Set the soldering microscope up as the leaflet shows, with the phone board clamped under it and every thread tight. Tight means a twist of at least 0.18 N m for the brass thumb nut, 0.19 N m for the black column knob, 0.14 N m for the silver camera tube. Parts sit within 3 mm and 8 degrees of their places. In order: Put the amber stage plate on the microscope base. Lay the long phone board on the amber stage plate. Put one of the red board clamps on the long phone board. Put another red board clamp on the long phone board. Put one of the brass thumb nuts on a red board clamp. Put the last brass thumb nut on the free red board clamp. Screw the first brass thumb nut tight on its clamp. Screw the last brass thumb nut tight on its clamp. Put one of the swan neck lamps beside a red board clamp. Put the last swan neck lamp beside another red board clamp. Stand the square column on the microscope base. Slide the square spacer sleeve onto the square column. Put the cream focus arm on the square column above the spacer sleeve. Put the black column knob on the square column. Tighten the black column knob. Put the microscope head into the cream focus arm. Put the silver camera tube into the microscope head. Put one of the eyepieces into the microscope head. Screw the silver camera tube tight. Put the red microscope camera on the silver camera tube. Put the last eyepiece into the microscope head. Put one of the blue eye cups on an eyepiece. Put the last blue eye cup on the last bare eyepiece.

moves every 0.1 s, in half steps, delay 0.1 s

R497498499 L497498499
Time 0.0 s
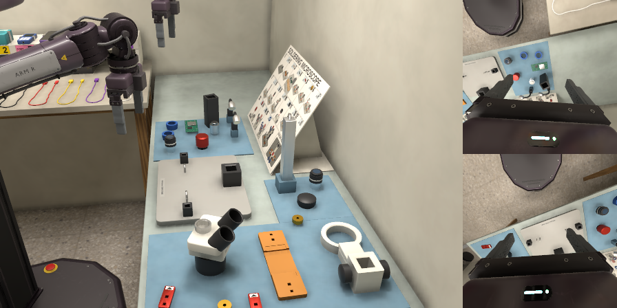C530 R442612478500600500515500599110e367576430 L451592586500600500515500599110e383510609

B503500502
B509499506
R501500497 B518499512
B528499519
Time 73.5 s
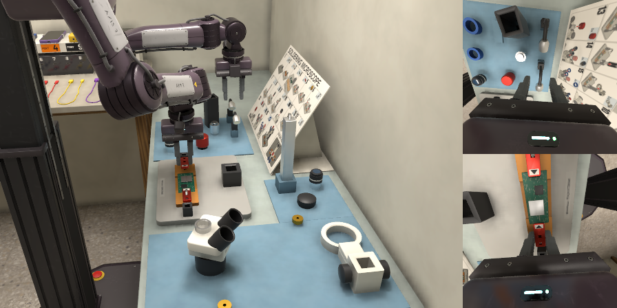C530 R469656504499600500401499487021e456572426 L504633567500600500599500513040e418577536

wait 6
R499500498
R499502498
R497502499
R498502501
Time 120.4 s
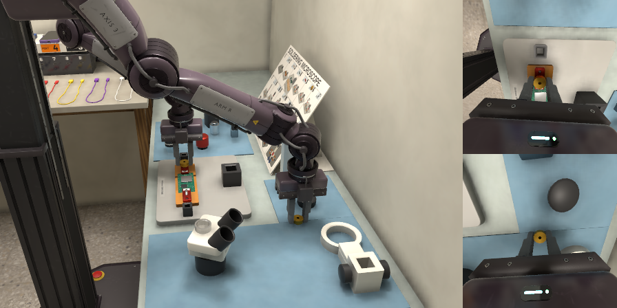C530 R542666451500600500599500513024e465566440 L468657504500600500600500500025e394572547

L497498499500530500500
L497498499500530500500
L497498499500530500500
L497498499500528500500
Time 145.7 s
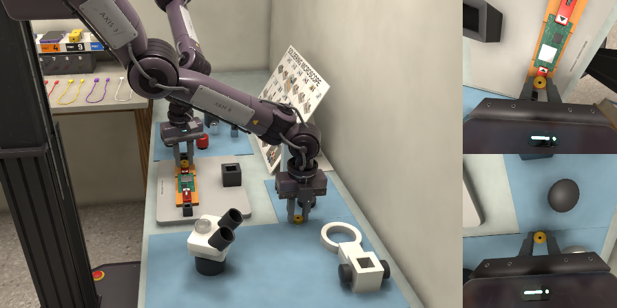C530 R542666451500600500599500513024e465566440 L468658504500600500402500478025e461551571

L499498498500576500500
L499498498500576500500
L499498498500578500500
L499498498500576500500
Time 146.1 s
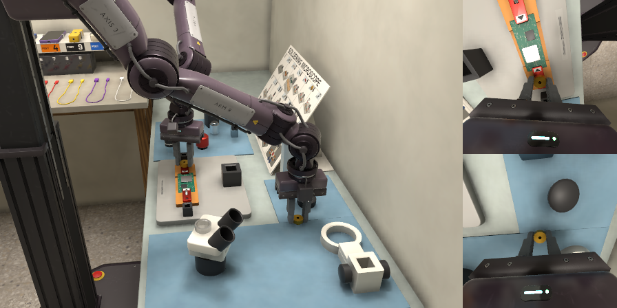C530 R542666451500600500599500513024e465567440 L469658504500600500410500544025e468546568

L499498498500576500500
L497498499500568500500
L497498499500538500500
hold
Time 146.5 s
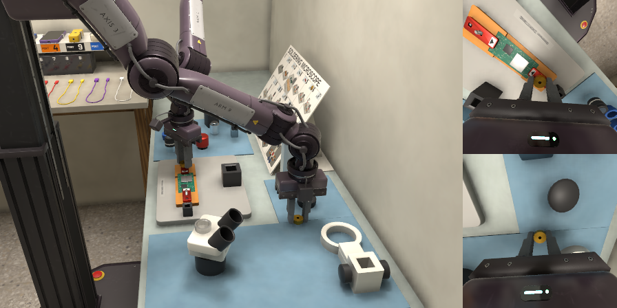C530 R542666451500600500599500513024e465567440 L469658504500600500438500579025e474541564

hold
L497498499500500500514
hold
hold
hold
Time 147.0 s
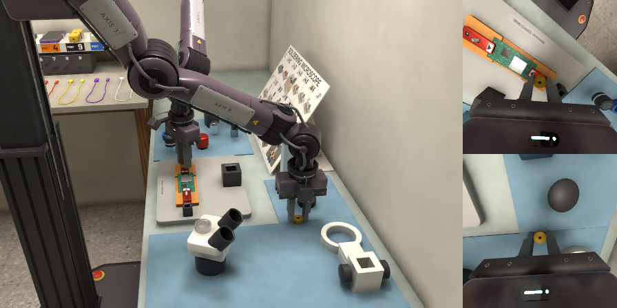C530 R542666451500600500599500513024e464567440 L469658504500600500440500580025e474541564

hold
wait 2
L500500500
hold
hold
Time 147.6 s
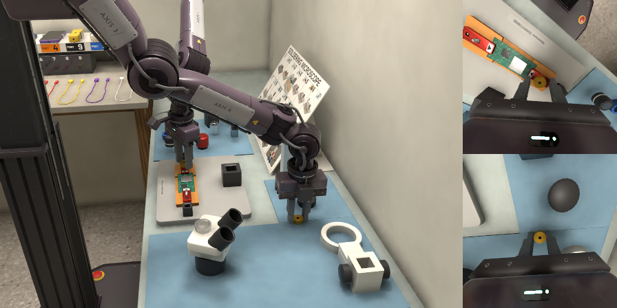C530 R542666451500600500599500513024e465567440 L468658504500600500439500580039e474541564

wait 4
L498498501500492500500
L498498501500470500500
L497500499500448500500
L499500498500440500500
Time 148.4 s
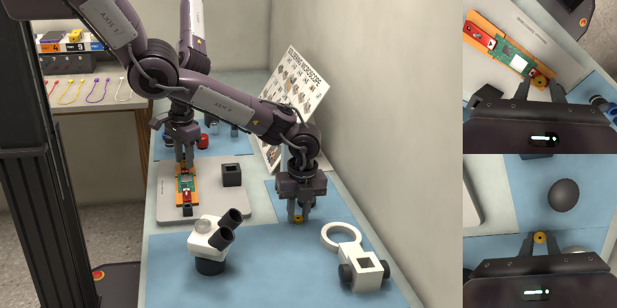C530 R542666451500600500599500513024e465567440 L468658504500600499423500564039e471543566

L500500500502440499500
L499500498500440500500
L497498499499440498500
L497498499499442498500
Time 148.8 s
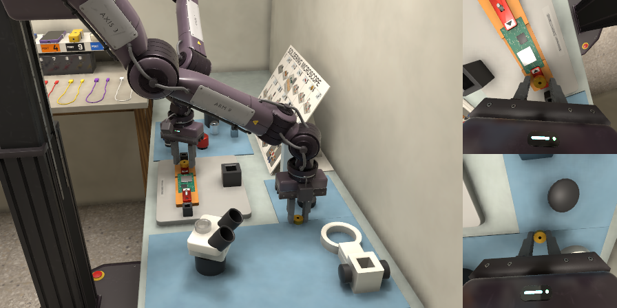C530 R542666451500600500599500513024e465567440 L468658504500600499403500523039e466547569

L499500498500442500500
L500500500500440500500
L498498501502440499500
L497498499500440500500
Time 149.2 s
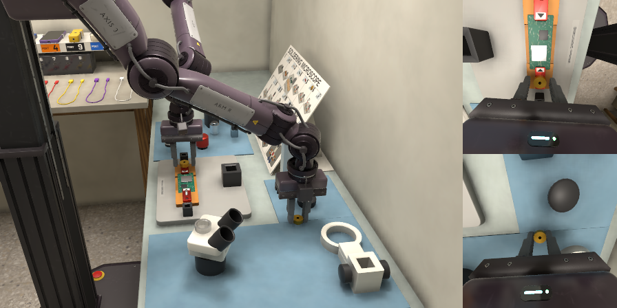C530 R542666451500600500599500513024e465567440 L469658504500600500402500482039e461551571

L499500498500442500500
L499500498500442500500
L499498498500440500500
L497498499500440500500
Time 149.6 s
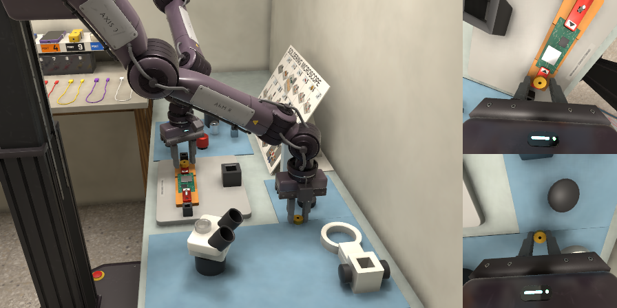C530 R542666451500600500599500513024e465566440 L468658504500600500420500440039e455555572

L498500501502440499500
L497500499502442499500
L499500498499442498500
L499498498499440498500
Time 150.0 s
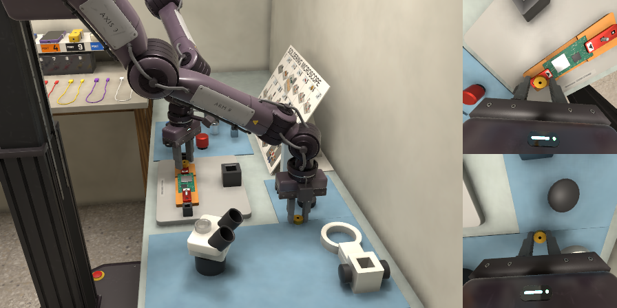C530 R542666451500600500599500513024e465566440 L468658504500600500455500411039e449558573

L499498498500440500500
L497500499500442500500
L498500501500442500500
L498500501502440499500
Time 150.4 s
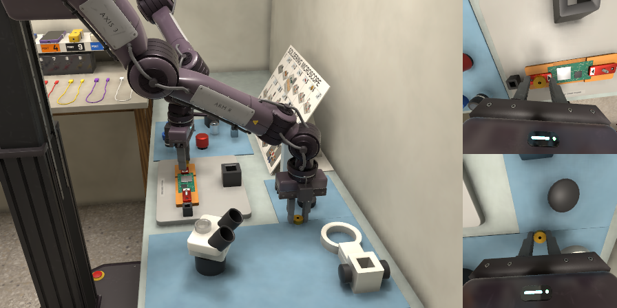C530 R542666451500600500599500513024e465566440 L468658504500600500500500400039e443561573

L499500498502440499500
L499498498500440500500
L497498499500442500500
L497500499500450500500
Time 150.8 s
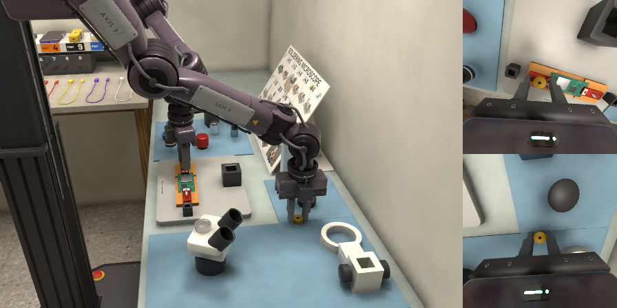C530 R542666451500600500599500513024e465566440 L469658504500600501545500411039e437565571

L499500498500472500500
hold
hold
hold
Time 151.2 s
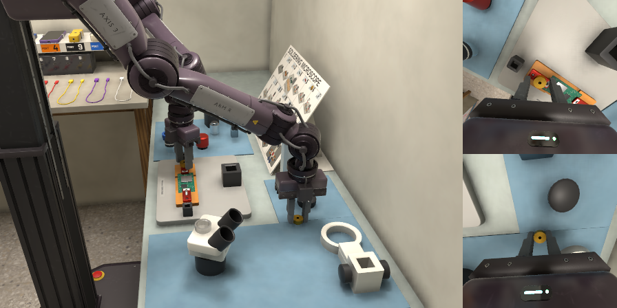C530 R542666451500600500599500513024e465566440 L468658504500600501560501420039e435565571

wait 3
L498498501500500500493
hold
hold
L499500498500500500493
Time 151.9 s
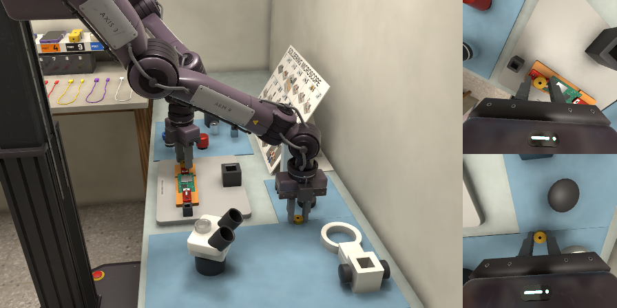C530 R542666451500600500599500513024e465566440 L468658504500600501560501420032e435565571

L499500498500500500493
L499498498499500498493
L497498499499500498493
hold
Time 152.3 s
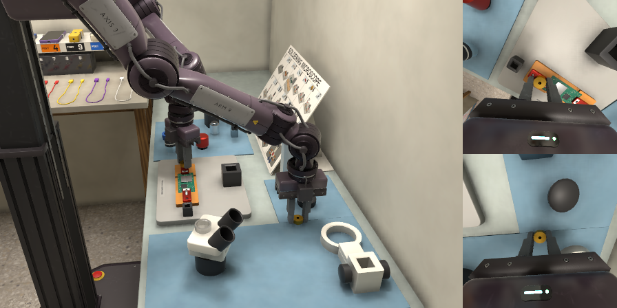C530 R542666451500600500599500513024e465566440 L469658504500600500560500420025e435565571

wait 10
L499498498
hold
hold
hold
hold
hold
hold
hold
L499498498500508500500
L499498498500538500500
L499498498500564500500
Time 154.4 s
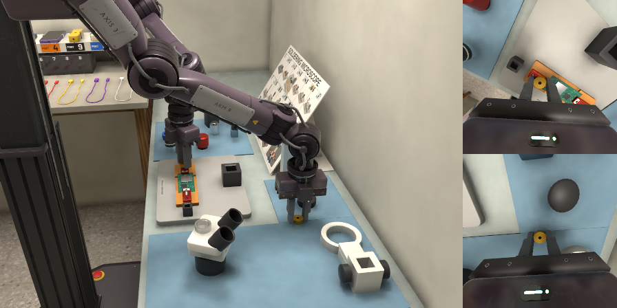C530 R542666451500600500599500513024e465566440 L469658504500600500555500416025e437564572

L499498498502574499500
L499498498502576499500
L499498498500574500500
L499498498500574500500
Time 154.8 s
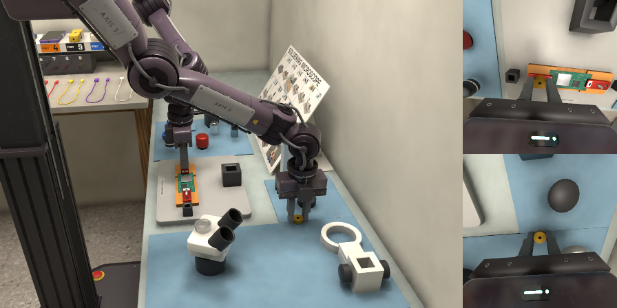C530 R542666451500600500599500513024e465566440 L469658504501600500501500400025e445560573

L499498498500574500500
L497498499500574500500
L497498499500576500500
L497498499500576500500
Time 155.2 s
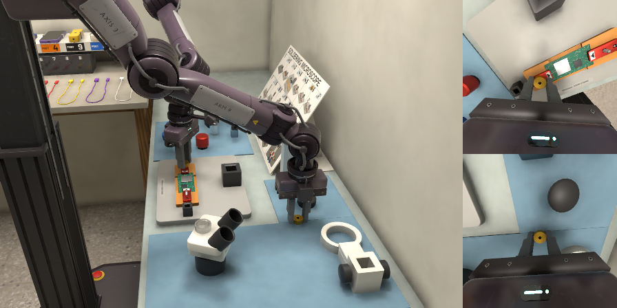C530 R542666451500600500599500513024e465566440 L469658504501600500440500420025e453556572

L497498499500574500500
L497498499500564500500
L498498501500536500500
hold
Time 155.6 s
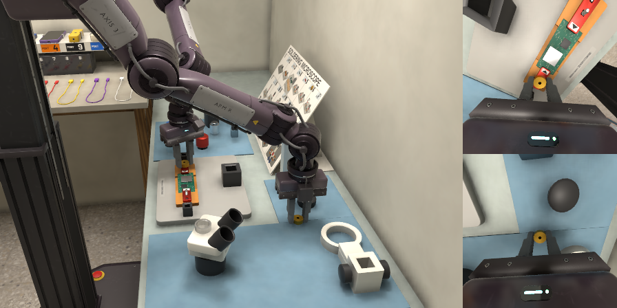C530 R542666451500600500599500513024e465567440 L469658504501600499412500453025e459553572

hold
L498498501500500500514
hold
hold
hold
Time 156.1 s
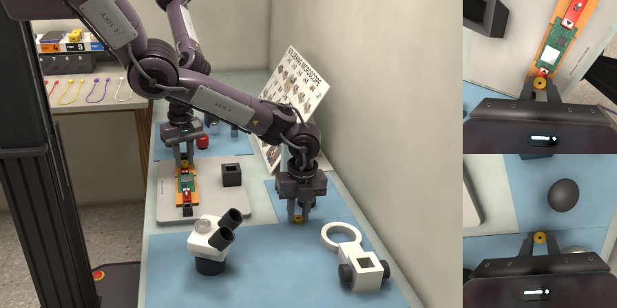C530 R542666451500600500599500513024e465567440 L468658504501600499411500454036e459552572

hold
L499500498
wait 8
L499498498502500499493
hold
